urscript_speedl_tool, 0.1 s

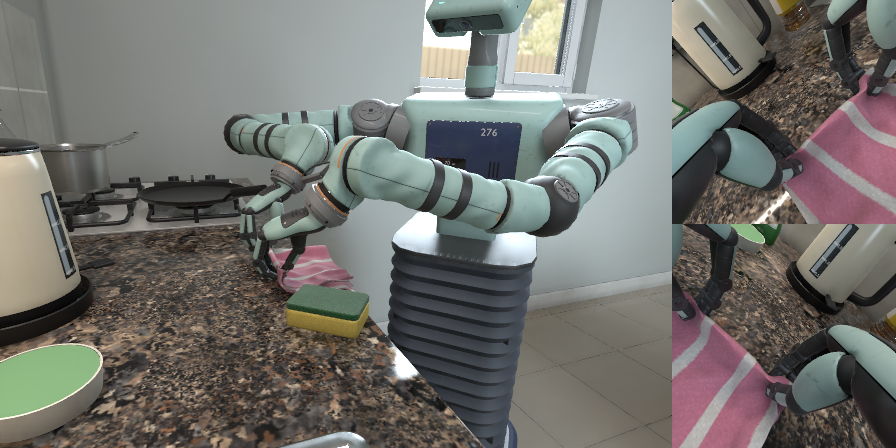R -117 231 642, 6 98 -19, -88 -4 -47, 0, tips 13 35 103, 18 48 105, 3 47 105. L -78 231 545, -12 97 21, 98 8 18, 0, tips 14 -35 103, 17 -48 105, 4 -48 104. Camera 266, 1 28 96, 100 -2 0

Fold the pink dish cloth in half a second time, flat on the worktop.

speedl(in_tool([-0.005, 0.028, 0.020, -0.04, 0.01, 0.00]), a=5) # right
rq_move(254) # right
set_thumb([0.000, 0.000, 0.000]) # right
set_index([0.000, 0.000, 0.000]) # right
set_middle([0.000, 0.000, 0.000]) # right
speedl(in_tool([-0.020, -0.016, 0.032, 0.00, -0.05, -0.04]), a=5) # left
rq_move(254) # left
set_thumb([0.000, 0.000, 0.000]) # left
set_index([0.000, 0.000, 0.000]) # left
set_middle([0.000, 0.000, 0.000]) # left
